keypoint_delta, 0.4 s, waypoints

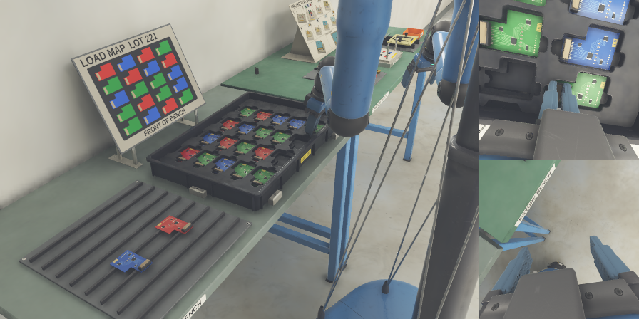R 619 615 1538, -8 90 43, 98 0 20, 94. L 206 684 1333, -22 97 14, 54 0 84, 10. Base. Camera 729, -2 51 86, 100 4 0

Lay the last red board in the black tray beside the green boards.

R501500499 L501499500507500514491500489 B500500500
